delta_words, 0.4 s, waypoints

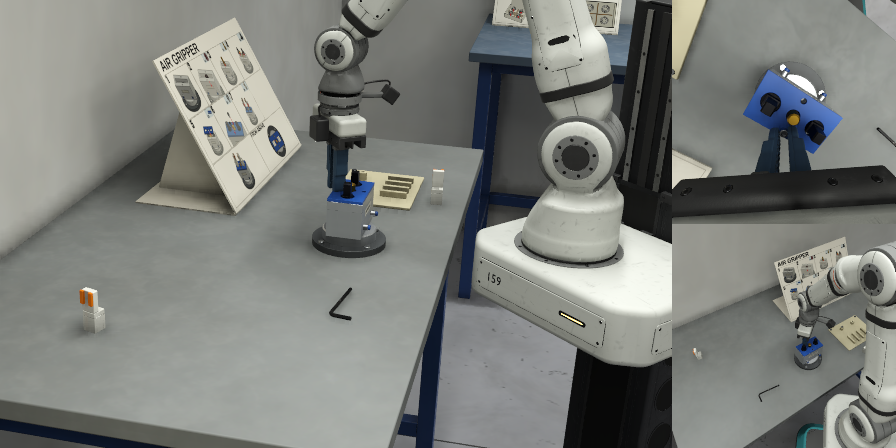R 23 574 1603, 0 100 0, 41 0 -91, 9. Base. Camera 681, 1 37 93, 100 -4 0

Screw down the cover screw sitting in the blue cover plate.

R up 1 away 6 cw 55 close 1 B500500500
